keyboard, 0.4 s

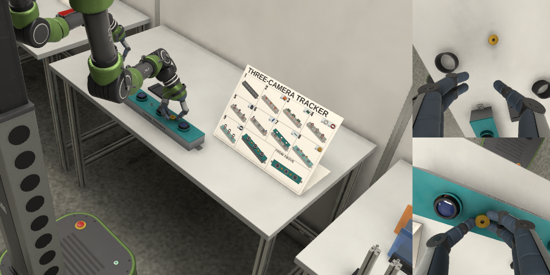R -44 1060 1409, -1 100 1, -95 -2 31, 15, tips 0 -17 144, 12 17 145, -12 15 145. L -310 1020 1739, 0 100 0, 92 0 40, 43, tips 0 31 145, 12 -30 146, -12 -30 147. Base. Camera 1123, 5 63 77, 100 -8 0

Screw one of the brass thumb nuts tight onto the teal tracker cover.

R> a1 s2 e50 x15
